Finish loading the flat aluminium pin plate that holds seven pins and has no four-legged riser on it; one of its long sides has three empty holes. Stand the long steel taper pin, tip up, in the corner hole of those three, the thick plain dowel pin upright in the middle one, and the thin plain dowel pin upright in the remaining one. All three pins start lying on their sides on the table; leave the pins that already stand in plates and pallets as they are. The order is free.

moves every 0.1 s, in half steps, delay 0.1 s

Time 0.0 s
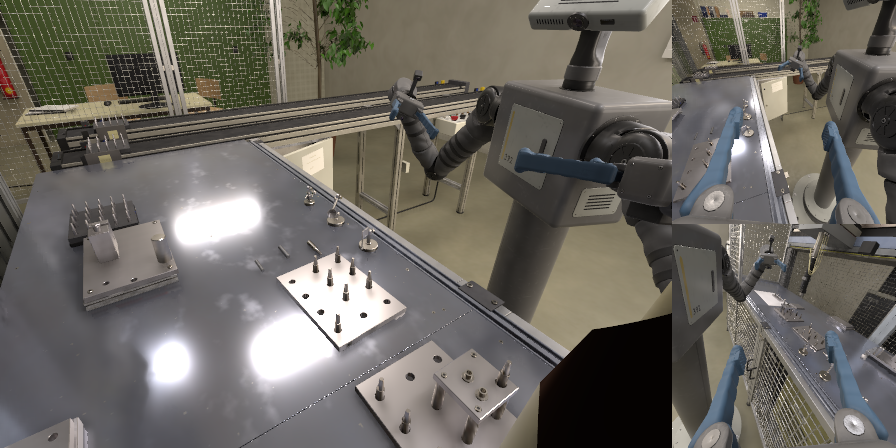C530 R556564497499518402410458493124e599625569 L584546373472521594595520524124e638607319

hold
R488506488502502498500
R470514470502506496500
R444522448504512492500
R424530430506516490500
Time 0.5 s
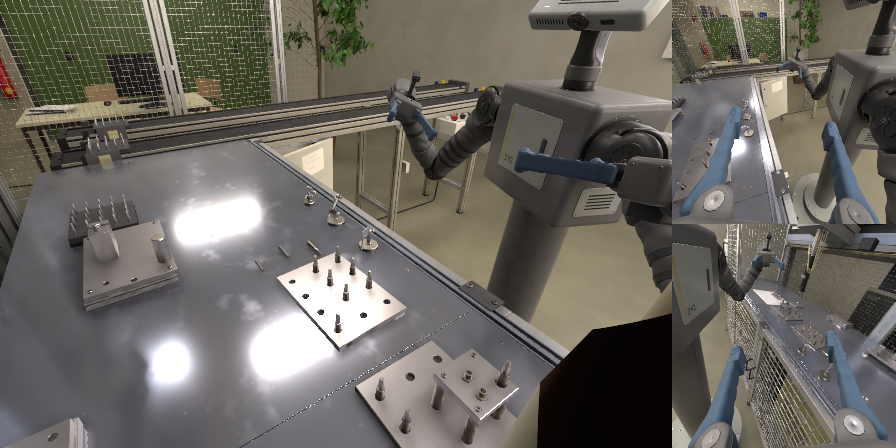C530 R553566493497519402409460495124e598625568 L583546373472521594595520524124e638607319

R411536415510522488500e452498478
R403540409512524486500e444496472
R401540405512528484500e438496466
R399540405512530482500e434494464
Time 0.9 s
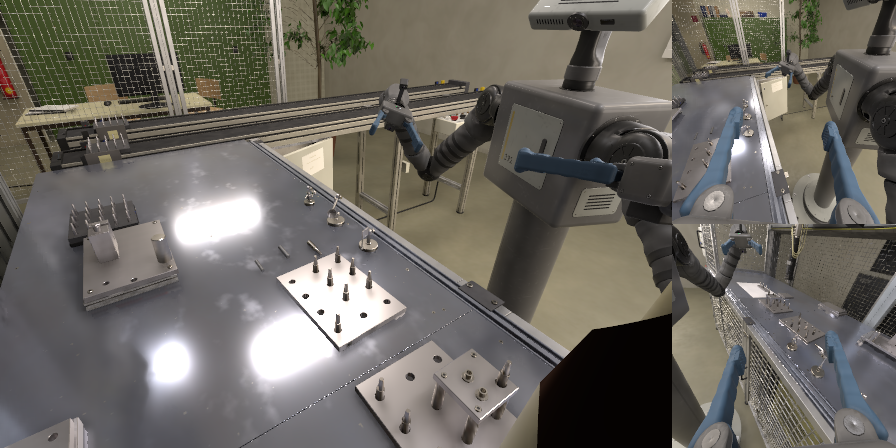C530 R538572479488525404406467503124e589624564 L583546373472521594595520524124e638607319

R399540405512532482500e430490458
R399540405514532482500e426488452
R399540405514532482500e424486446
R399540405514534482500e422482438
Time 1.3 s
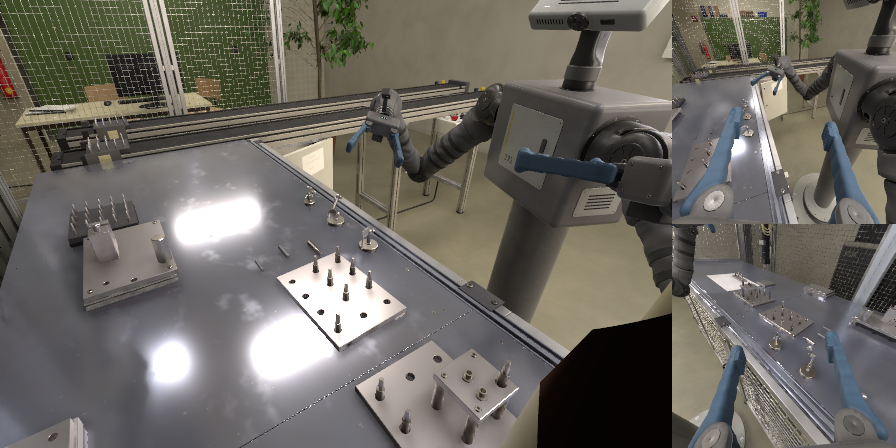C530 R523578466477532408404476515124e580623559 L583546373472521594595520524124e638607319

R399540405516534480500e420480432
R399540407516536480460e420476424
R399540407516536480460
R399540405516536480460e420458426
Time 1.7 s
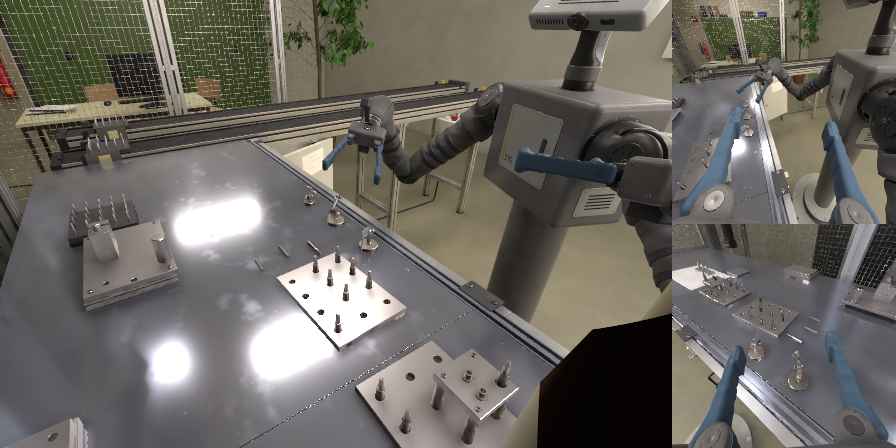C530 R505585449464544418407486533123e564618545 L583546373472521594595520524124e638607319

R401540405516538478460e416438439
R401542405516538478463e410418449
R401542407518538478500e410404449
R399542409518540478500e412394439
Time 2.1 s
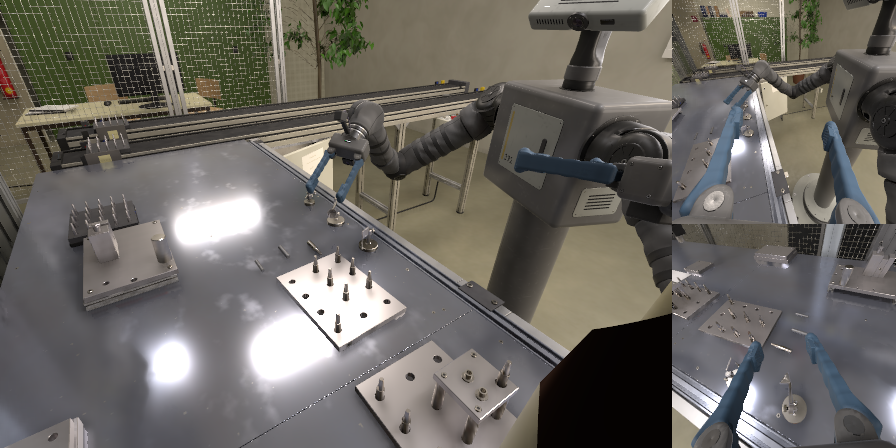C530 R488592434456556430413494550066e550607536 L583546373472521594595520524124e638607319

R399542411518540478500e416386427
R401542411518540478500e425382412
R403542415518540478500e435378400
R406542417518540476500e449376384
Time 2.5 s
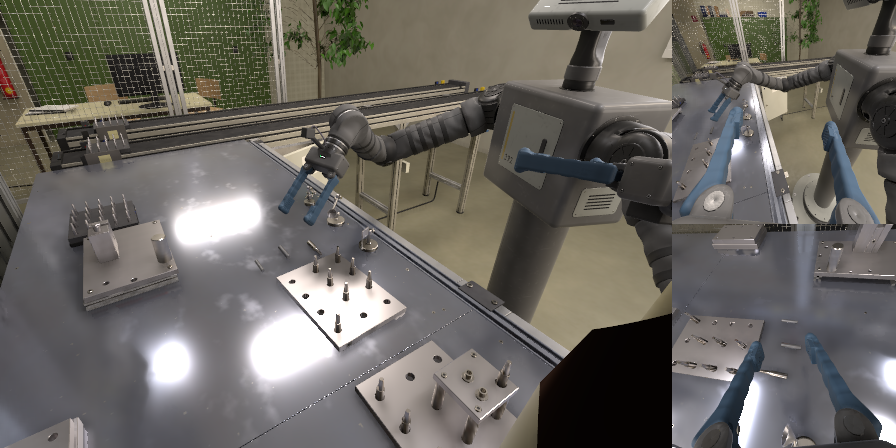C530 R472599419451569447425498566066e537588523 L583546373472521594595520524124e638607319

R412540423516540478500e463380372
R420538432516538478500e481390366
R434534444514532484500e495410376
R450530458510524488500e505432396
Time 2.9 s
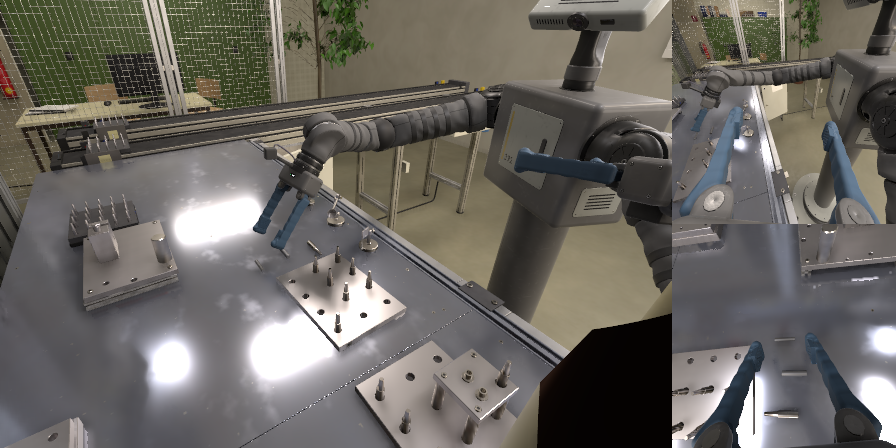C530 R459606407452580464440500580066e532570502 L583546373472521594595520524124e638607319

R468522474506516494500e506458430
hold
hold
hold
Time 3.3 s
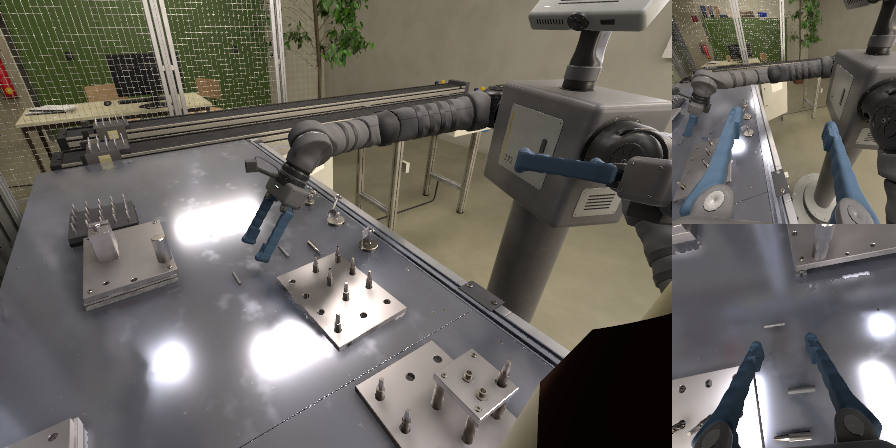C530 R455609404452582469446500584066e533565493 L583546373472521594595520524124e638607319

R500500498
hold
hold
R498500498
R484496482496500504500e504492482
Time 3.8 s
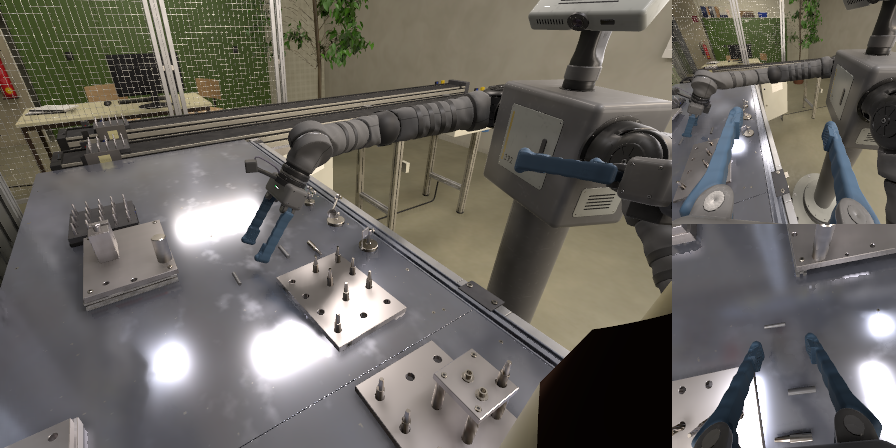C530 R455609404451582469446500584066e533565493 L583546373472521594595520524124e638607319

R468492464492500510500e508488466
R452486448488500518500
R446486442486500522500
R454496450486498522500
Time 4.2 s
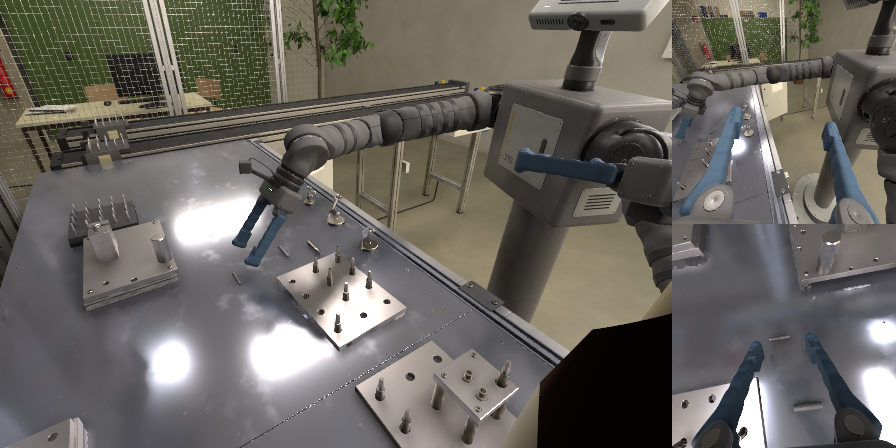C530 R449607397446576465446500584066e535564486 L583546373472521594595520524124e638607319

R466508462488498518500e510510474
R480512478492500512500
hold
hold
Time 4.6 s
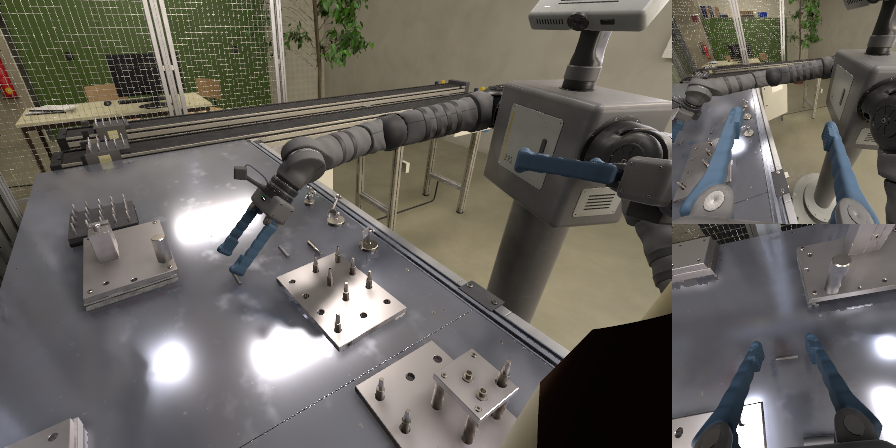C530 R444608392440570461446500584066e536565482 L583546373472521594595520524124e638607319

hold
hold
R500518500
R500534500
R500546500
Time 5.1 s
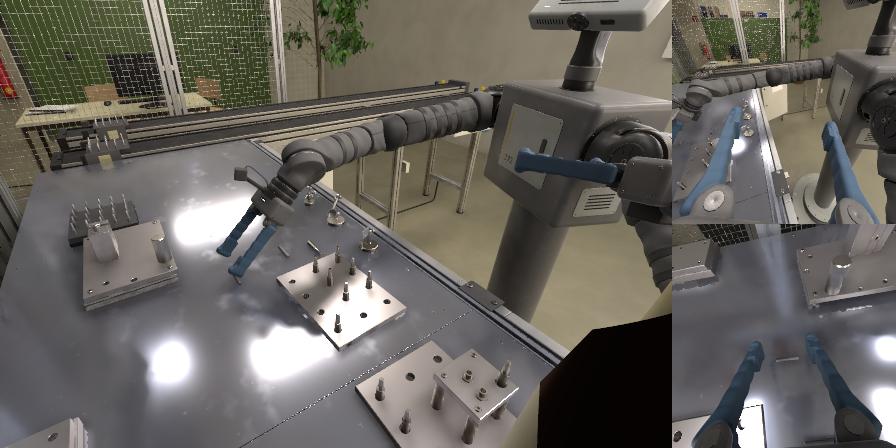C530 R444609392440570461446500584066e536566482 L584546373472521594595520524124e638607319

R500544498
R500538500
R500532500
R500526500
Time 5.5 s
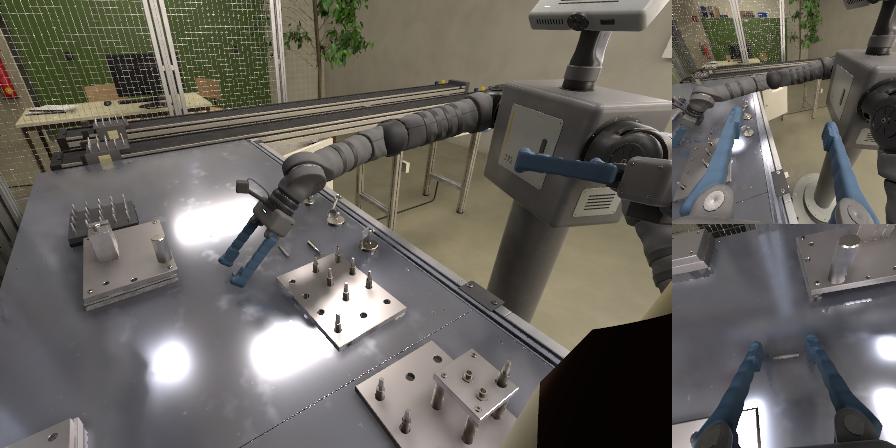C530 R444616392440570461446500584066e537570481 L583546373472521594595520524124e638607319

R500520500
hold
hold
hold
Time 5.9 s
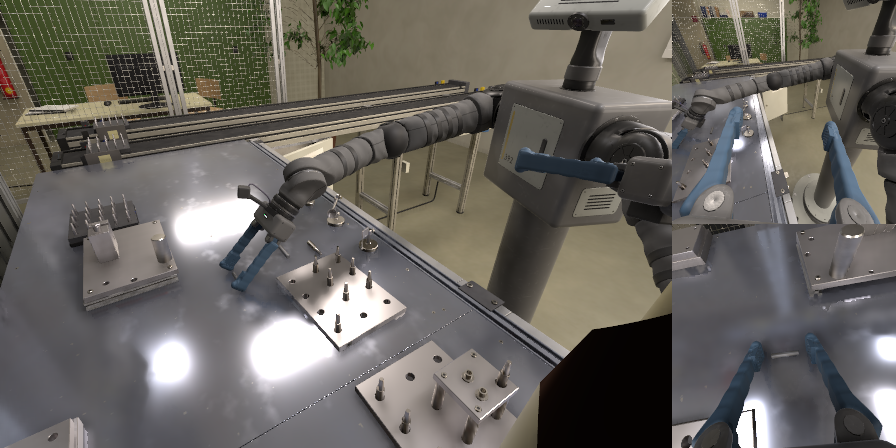C530 R444618392439569461446500584066e537570481 L584546373472521594595520524124e638607319

R500508500
R500506500500502500490
R500504498500500500490
R500504498500500500490
hold
R500504500500500500460
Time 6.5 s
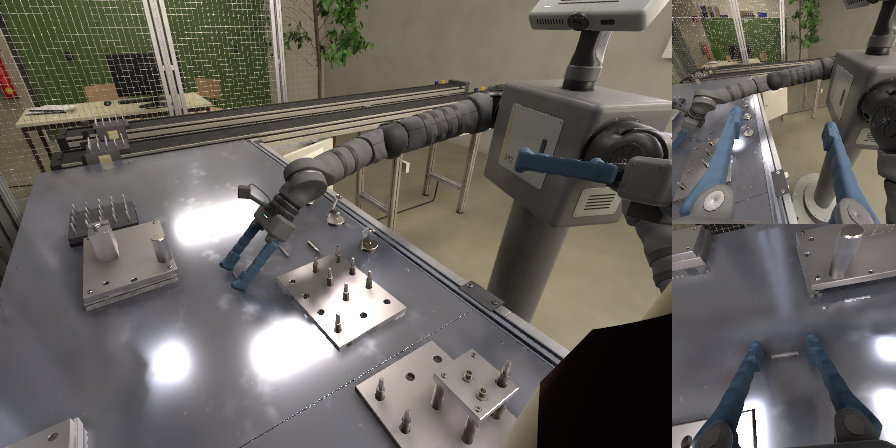C530 R444618392439569461446500584058e537570481 L584546373472521594595520524124e638607319

R498504502500500500460
R498504502500502500490
R498504502500502500490
R498502502500500500490
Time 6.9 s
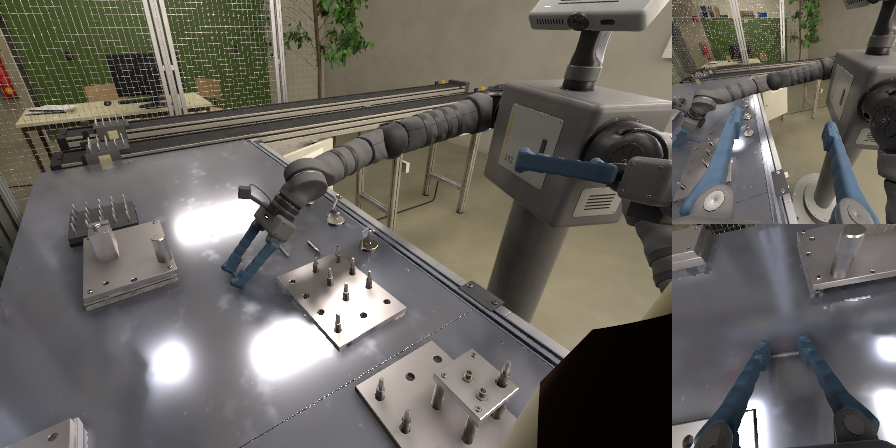C530 R444618392439569461446500584043e537570482 L584546373472521594595520524124e638607319

R498490502500500500490
R498476502
R498454500
R500442498
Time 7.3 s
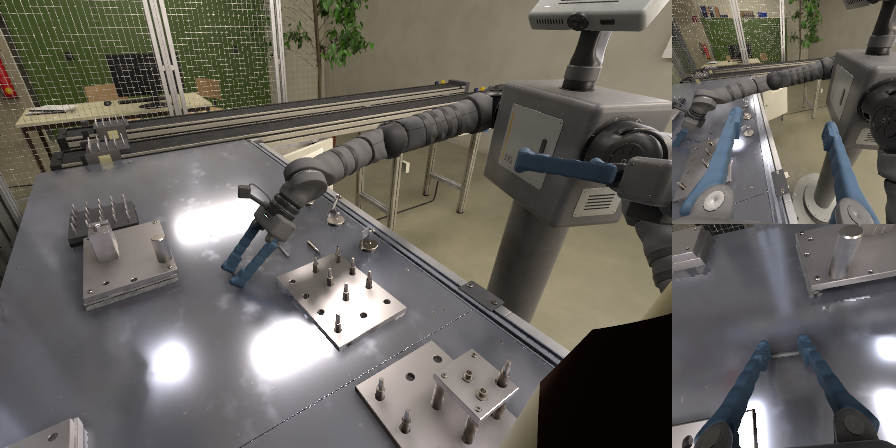C530 R444616392439569461446500584043e537569482 L583546373472521594595520524124e638607319

R500454500
hold
hold
R500498500
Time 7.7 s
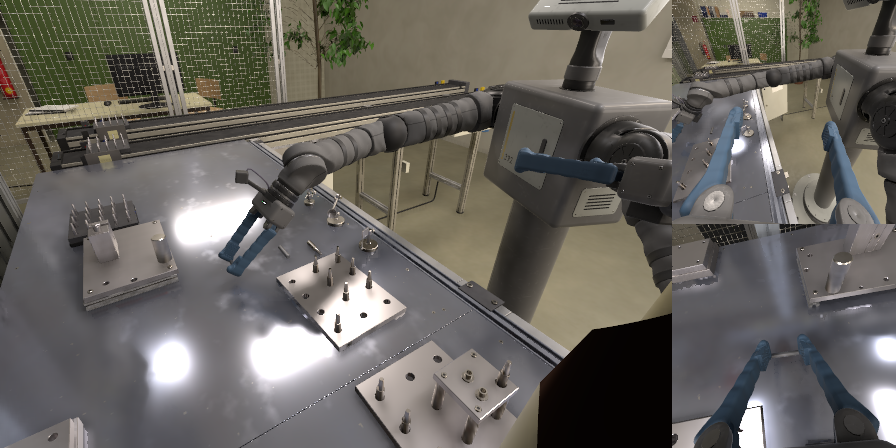C530 R444609392439569461446500584043e536566483 L584546373472521594595520524124e638607319

hold
hold
R504486500494498494500
R510472500486498488500 L496498500
R518462500478496480500 L476492504500494496500
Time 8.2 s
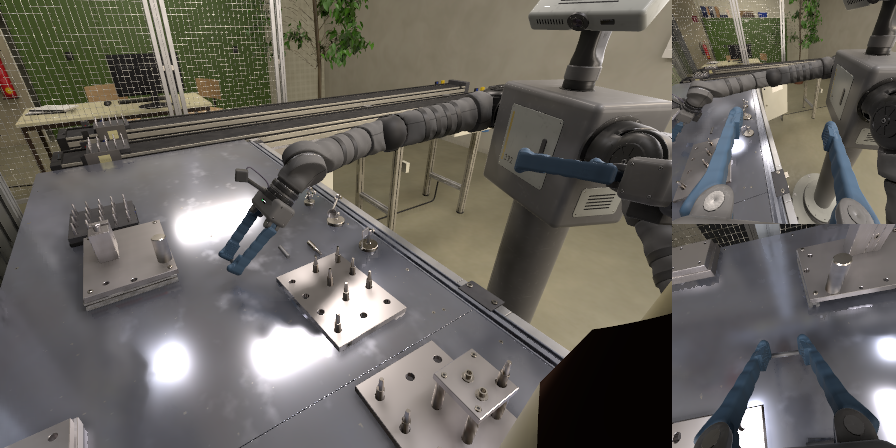C530 R444608392440569460446502584043e536566483 L583546373472521594595520524124e638607319

R528460498472494474500 L450486508498488492500
R538460498468494470500 L418488514498482490500
R546462498466492468500 L392492517498480488500
R552464500464492468500 L376500521498480488500
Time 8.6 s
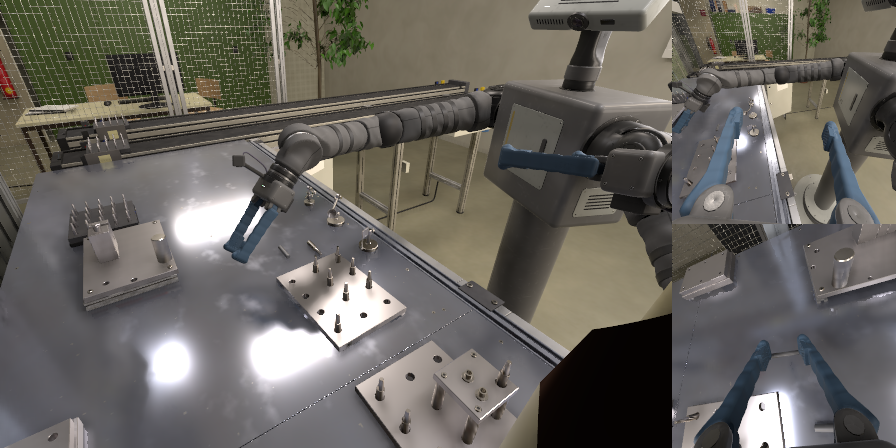C530 R450601392453570446446525580043e533566491 L573544375467524591594515531124e635602316

R554468498464492468500 L366506523498480488460
R558470500464492468500 L364514523498478490460e454458482
R558470500464494468500 L364520523498478490460e446466490
R562472502464494468500 L364526523498480490500
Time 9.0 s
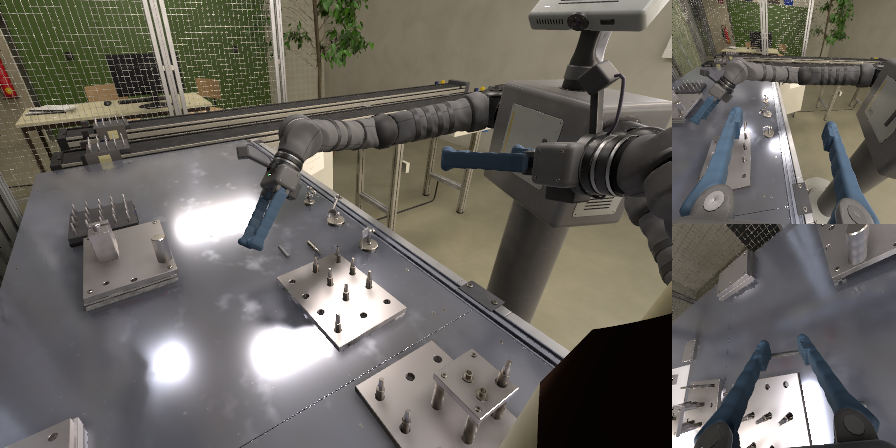C530 R458597392465565433449547572043e532569498 L554545378460527588592510539124e630595313

R564472500464492468500 L364532523498480490500
R566474502464492470500 L366540521498480492460
R568474502464492470500 L370548521498480492460
R570472502464492468500 L374560521498482492460e432512526
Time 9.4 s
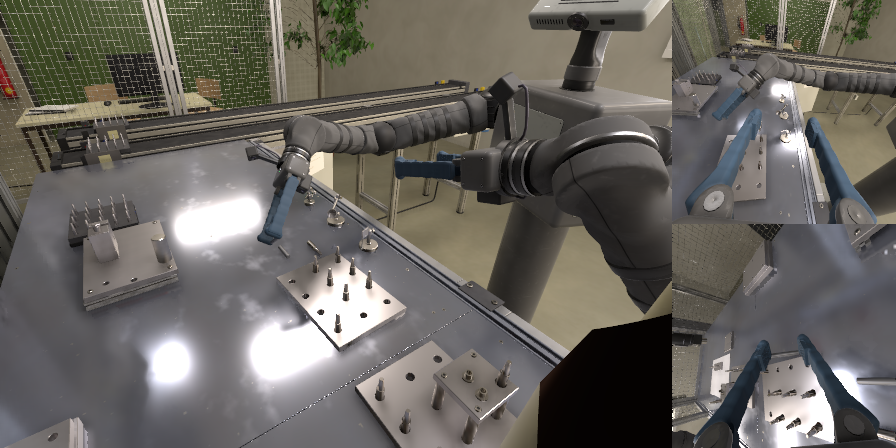C530 R470592392480554418458570557043e533579507 L530551382452531582587505549047e617591313

R570470502464492468500 L380570521498482492478e436520530
R574468502464492468500 L388584519498482492500e448530534
R576468504464494470500 L402594517498484492500e462534532
R578466504466494470500 L422602516498486494500e480540530
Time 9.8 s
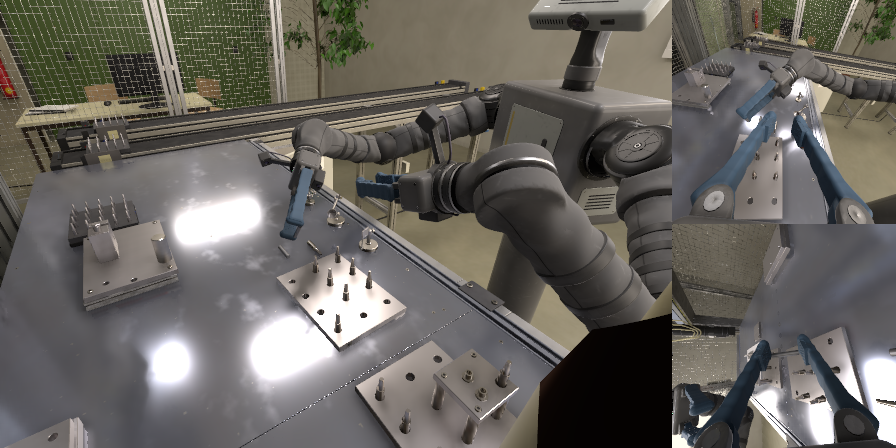C530 R481587392491539408470587540043e537589513 L511564386447534578583501556025e608594318

R574466504468494472500 L442606512498490496500e496544526
R566468504474494476500 L464596508e508542522
R556472502480494482500 L480578504
R538480502 L492550502
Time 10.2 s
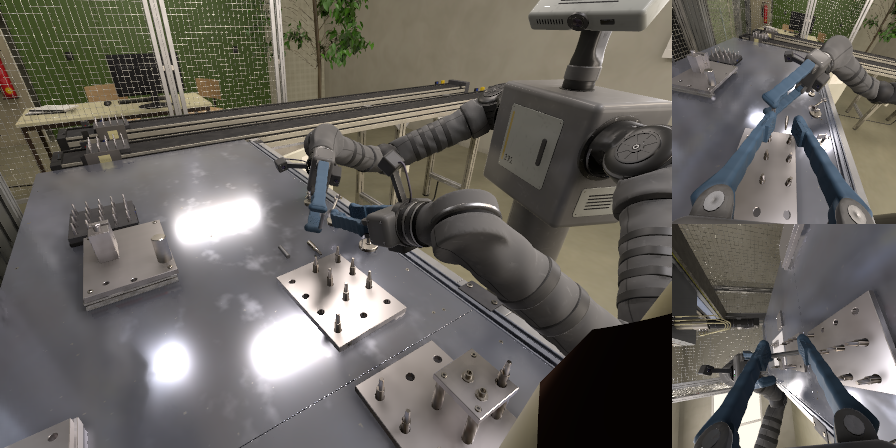C530 R492581393498525403482595525043e541598516 L503579387445536575581500559025e608601322

R520490500494498494500
hold
R502500500498500500500
hold
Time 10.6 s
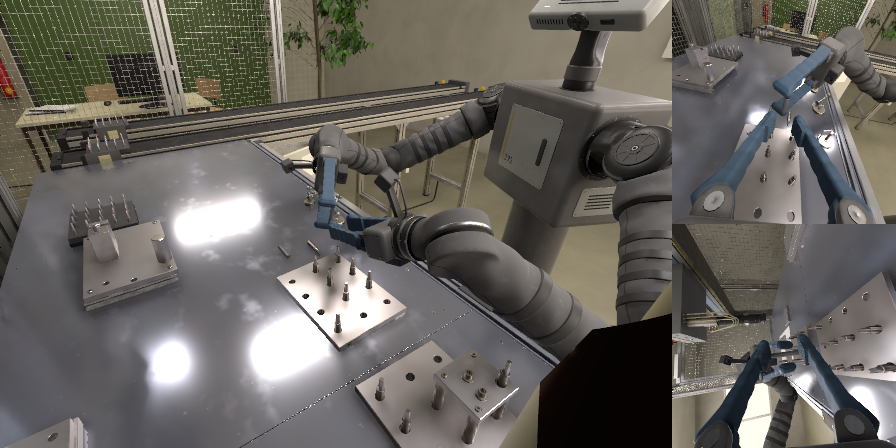C530 R495580393499523403484596522043e542599517 L503582387444536575580500560025e609602322

hold
hold
L490494512
L482490524
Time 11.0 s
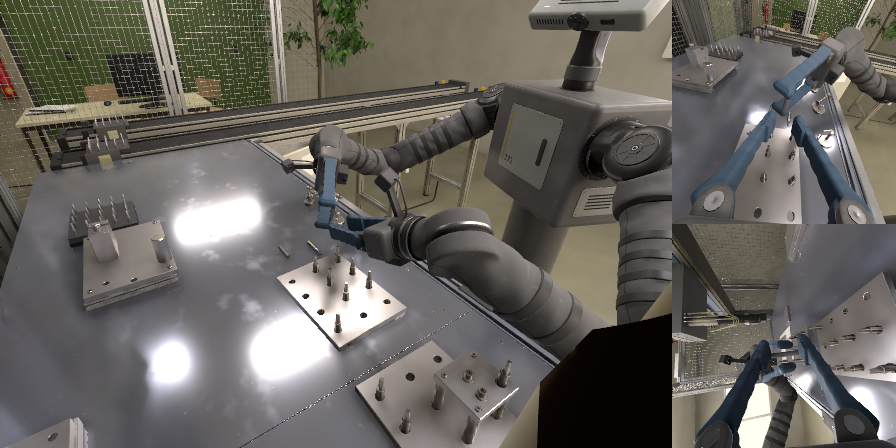C530 R495580393499522402483596522043e542600517 L503582387444536575580500560025e609602322

L476488534
L476490532
L482492526
L486494518
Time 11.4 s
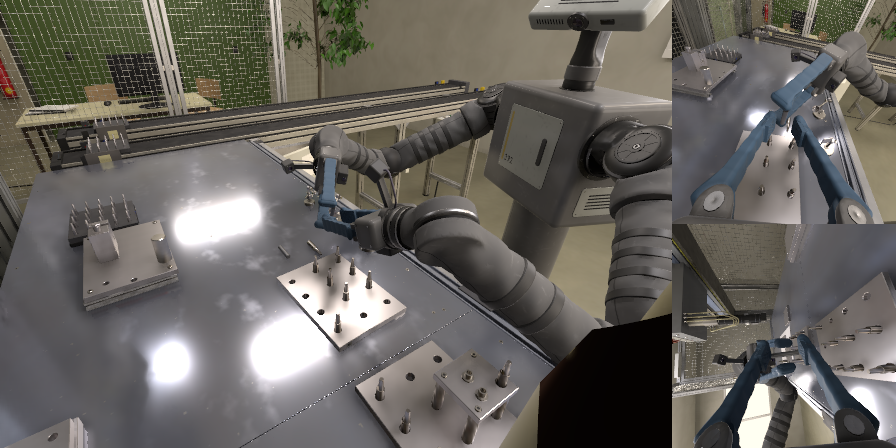C530 R495580393499522402483596522043e542600517 L499581392444536575580500560025e605602324

L492496512
hold
hold
hold
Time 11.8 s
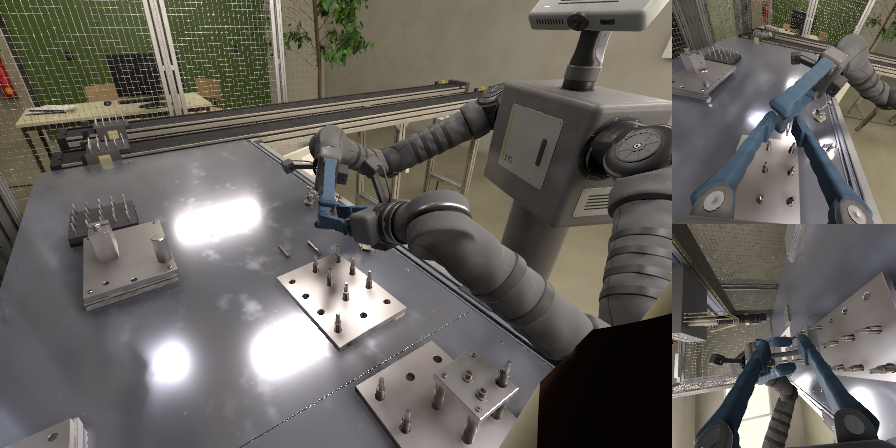C530 R495580393499522402483596522043e542600517 L498580394444536575580500560025e602602325

L500500500500500500474
hold
hold
hold
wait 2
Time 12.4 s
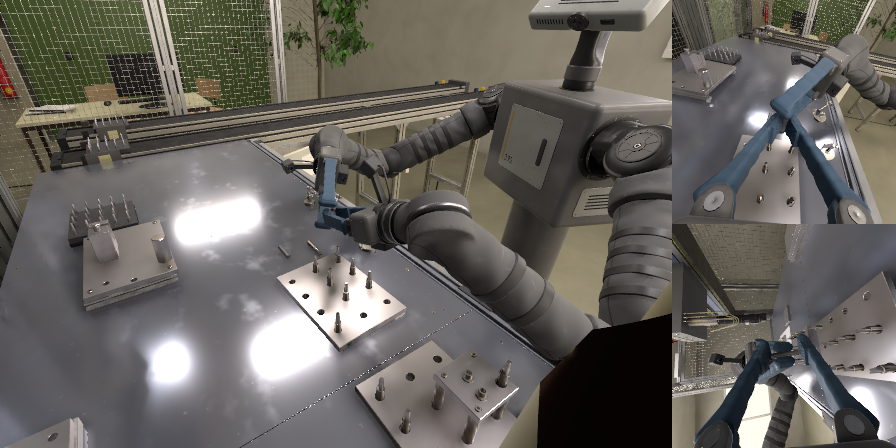C530 R495580393499522402483596522043e542600517 L498580394444536575580500560006e602602325

hold
hold
R498500500500500500520
hold
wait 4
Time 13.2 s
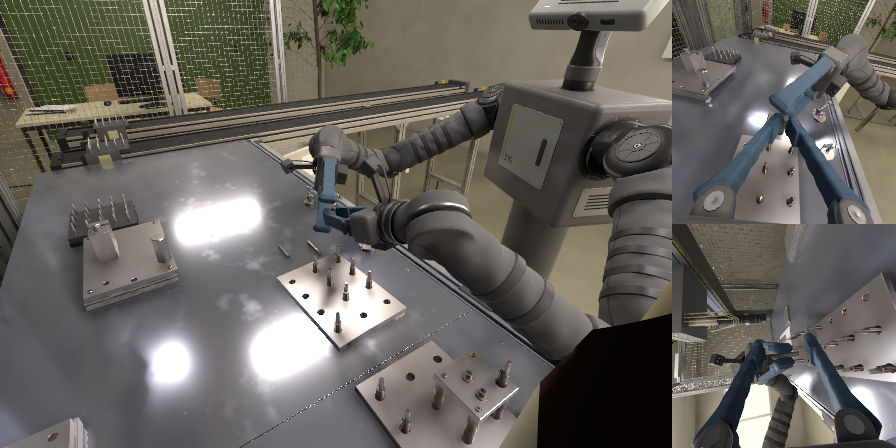C530 R495580393499522402483596522063e542600517 L498580394444536575580500560006e602602325

R496496510
R484488532
R474480560 L500498498500494498500
R469474590 L498494496498486494500
R479470608e504492572 L496490492498476490500
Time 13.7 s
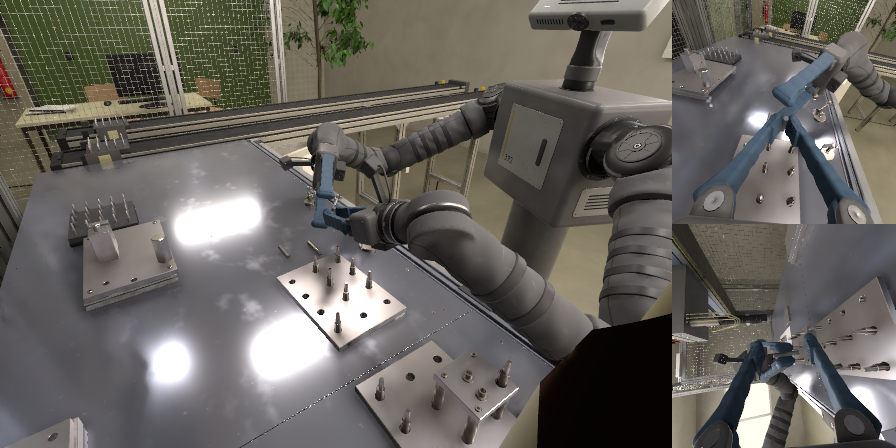C530 R492578399499522402483596522063e541598522 L498580394443536574579500561006e603601325

R489468622e511496584 L494490486496468486500
R501470628 L492492482496462484500
R509470630 L492494476496458482500
R513472628 L492496474496456482500
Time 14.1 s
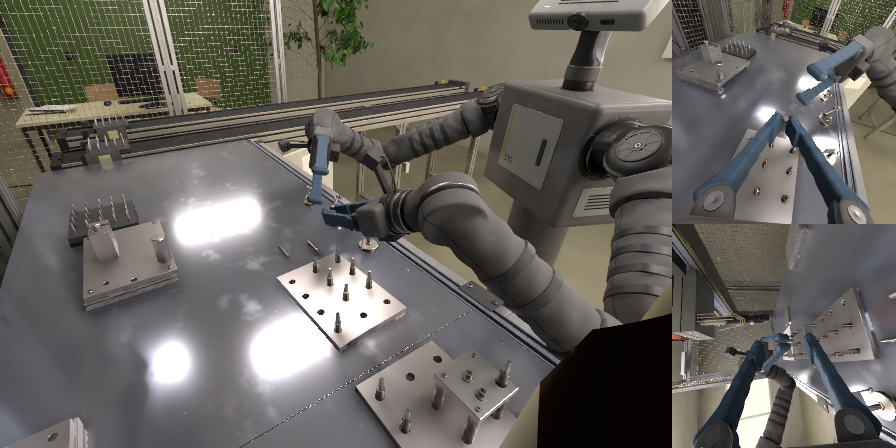C530 R491573418499522402483596522063e544598536 L497579392434542563567496574006e603598323

R513474620 L492498470496456482500
R511476604 L490502468496456482500
R507480584 L490506468496454482500
R504486558 L490508468496454480500
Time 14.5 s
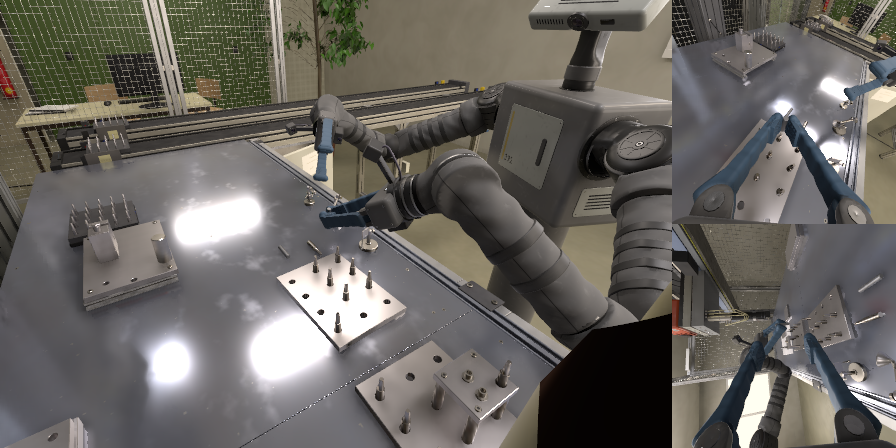C530 R493569435499522402483596522063e547597547 L496578387427549547549492586006e602595322

R500492532 L492510466494454480500e468470502
R500498514 L492512466494454480500
L492516466494456482500
L492520466496456482500e468450498
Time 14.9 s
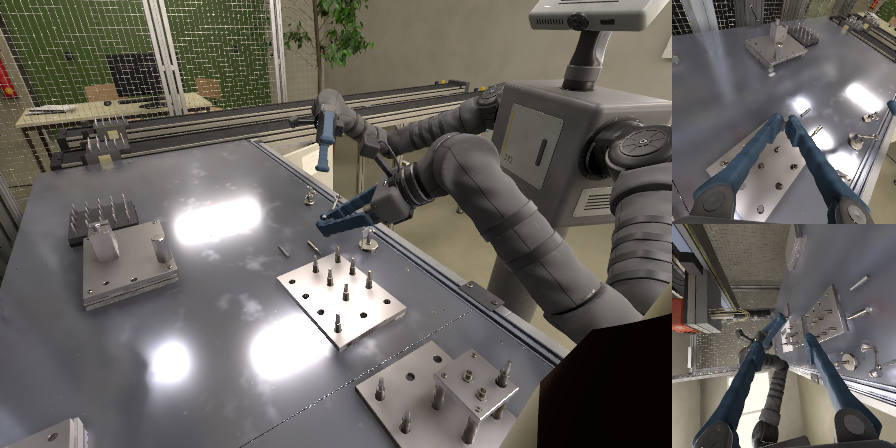C530 R493568443499522402483596522063e549595552 L494580381423559523522490597006e596589322

L492524464496454482500e470442494
L494528464496454480500e470426492
L494532466496454480500e470412490
L494536466494456480500e472400490
